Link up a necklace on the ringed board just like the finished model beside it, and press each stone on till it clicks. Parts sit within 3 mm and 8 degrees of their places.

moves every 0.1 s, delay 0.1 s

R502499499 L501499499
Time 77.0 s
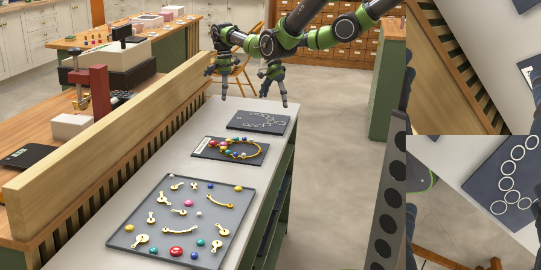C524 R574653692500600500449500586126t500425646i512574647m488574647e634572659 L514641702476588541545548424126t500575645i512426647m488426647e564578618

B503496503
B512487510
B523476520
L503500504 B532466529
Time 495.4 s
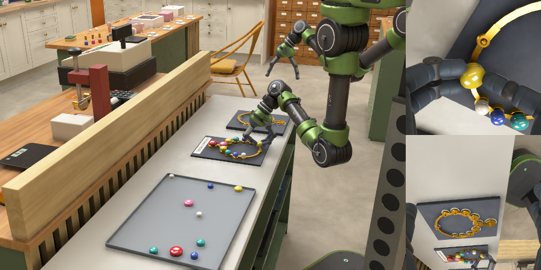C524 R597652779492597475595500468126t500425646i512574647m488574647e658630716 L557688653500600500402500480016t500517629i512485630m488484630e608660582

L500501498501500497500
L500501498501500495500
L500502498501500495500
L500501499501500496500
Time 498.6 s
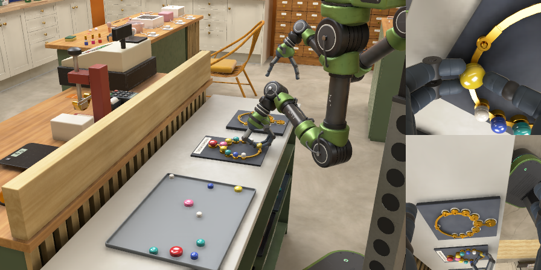C524 R597652779492597475595500468126t500425646i512574647m488574647e658630716 L557691653506600501402506480017t500518629i512484631m488483630e608660583

hold
L501503499
hold
hold
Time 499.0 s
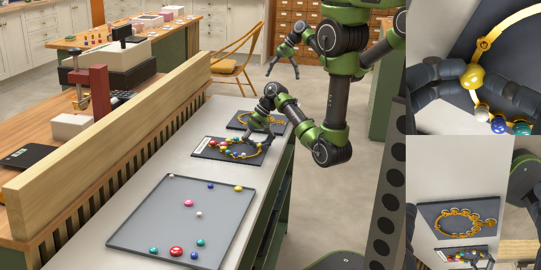C524 R597652779492597475595500468126t500425646i512574647m488574647e658630716 L557691653506600501402506480017t500518629i512484630m488483630e608660583

hold
Li500500501
L500500499
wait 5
Lt500499500m500501500
Lt500499500m500501500
Lt500501500i500499500m500499500
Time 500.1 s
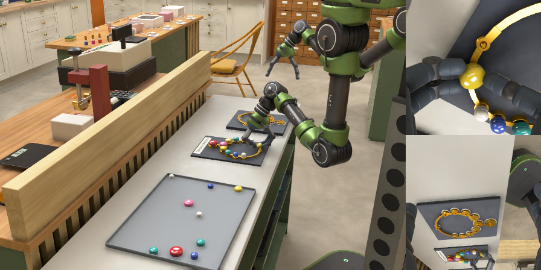C524 R597652779492597475595500468126t500425646i512574647m488574647e658630716 L556691653506600501402507480018t500518629i512484631m488483631e608660583

Lt500503500i500497500m500497500
hold
hold
hold
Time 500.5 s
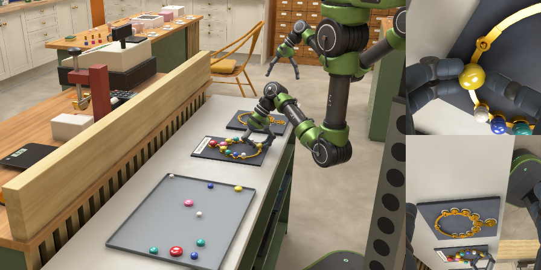C524 R597652779492597475595500468126t500425646i512574647m488574647e658630716 L556691653507600501402507480023t500521629i512481631m488480631e608660583

Li500498500
hold
hold
hold
hold
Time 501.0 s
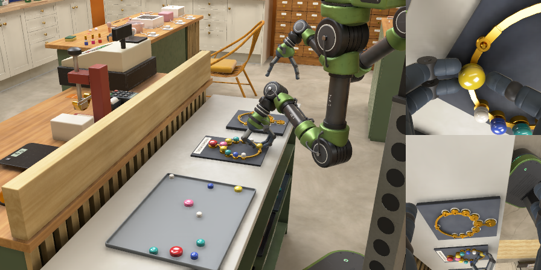C524 R597652779492597475595500468126t500425646i512574647m488574647e658630716 L556691653507600501402507480024t500521629i512479631m488480631e608660583

hold
L500501499
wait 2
L501501499
hold
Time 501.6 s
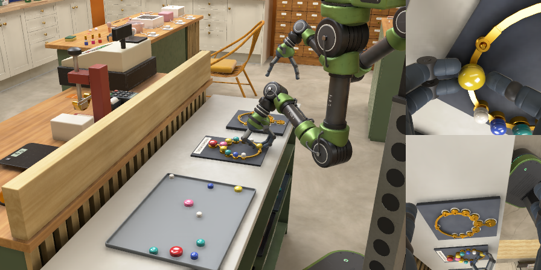C524 R597652779492597475595500468126t500425646i512574647m488574647e658630716 L556691653507600501402507480024t500521629i512479631m488480631e608660583

L501502500
L500501500
hold
hold
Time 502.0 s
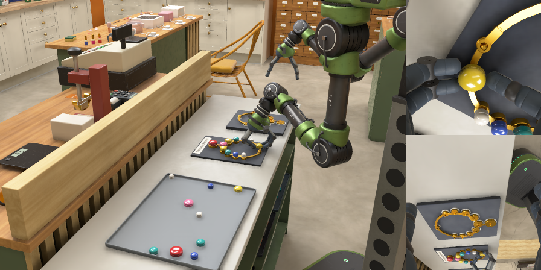C524 R597652779492597475595500468126t500425646i512574647m488574647e658630716 L556692653507600501402507480024t500521629i512479631m488480631e608660583

hold
Lt500495501i500506500m500505500
hold
Lt500495500m500505500
Lt500499499i500501499m500501499
